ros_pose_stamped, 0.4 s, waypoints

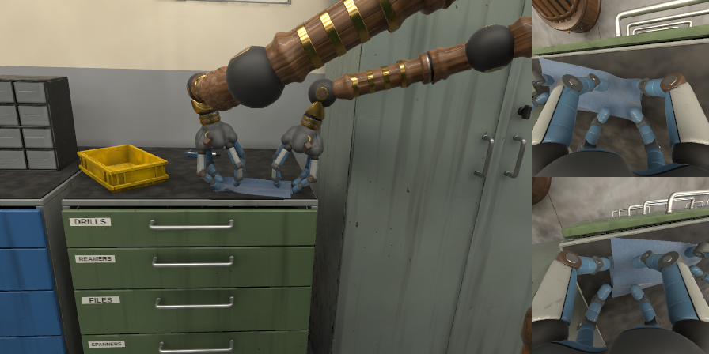R 543 502 975, 3 30 -95, 78 59 22, 61, tips 0 -38 176, 41 0 178, 0 42 178, -40 0 177. L 559 685 976, -3 -25 -97, -63 75 -18, 64, tips 0 42 178, 42 0 178, 0 -42 178, -40 0 178. Camera -518 647 1344, 95 -7 -31, -6 -100 3
right_pose: {position: {x: 0.5428, y: 0.5019, z: 0.9747}, orientation: {x: -0.427, y: -0.891, z: -0.145, w: 0.051}}
right_gripper: {position: 0.0607}
right_thumb: {thumb_x: 0.0000, thumb_y: -0.0384, thumb_z: 0.1765}
right_index: {index_x: 0.0413, index_y: -0.0002, index_z: 0.1776}
right_middle: {middle_x: -0.0004, middle_y: 0.0420, middle_z: 0.1783}
right_ring: {ring_x: -0.0401, ring_y: 0.0002, ring_z: 0.1769}
left_pose: {position: {x: 0.5587, y: 0.6853, z: 0.9758}, orientation: {x: 0.331, y: -0.935, z: 0.116, w: 0.055}}
left_gripper: {position: 0.0639}
left_thumb: {thumb_x: 0.0000, thumb_y: 0.0416, thumb_z: 0.1776}
left_index: {index_x: 0.0416, index_y: 0.0002, index_z: 0.1780}
left_middle: {middle_x: -0.0001, middle_y: -0.0419, middle_z: 0.1782}
left_ring: {ring_x: -0.0402, ring_y: 0.0001, ring_z: 0.1777}

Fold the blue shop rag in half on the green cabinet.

right_pose: {position: {x: 0.5458, y: 0.5055, z: 0.9711}, orientation: {x: -0.427, y: -0.891, z: -0.145, w: 0.051}}
right_gripper: {position: 0.0786}
right_thumb: {thumb_x: 0.0000, thumb_y: -0.0520, thumb_z: 0.1799}
right_index: {index_x: 0.0460, index_y: 0.0003, index_z: 0.1787}
right_middle: {middle_x: -0.0002, middle_y: 0.0460, middle_z: 0.1791}
right_ring: {ring_x: -0.0488, ring_y: 0.0002, ring_z: 0.1793}
left_pose: {position: {x: 0.5625, y: 0.6813, z: 0.9740}, orientation: {x: 0.330, y: -0.935, z: 0.118, w: 0.056}}
left_gripper: {position: 0.0752}
left_thumb: {thumb_x: 0.0000, thumb_y: 0.0486, thumb_z: 0.1796}
left_index: {index_x: 0.0454, index_y: -0.0001, index_z: 0.1792}
left_middle: {middle_x: 0.0000, middle_y: -0.0463, middle_z: 0.1791}
left_ring: {ring_x: -0.0488, ring_y: 0.0002, ring_z: 0.1790}
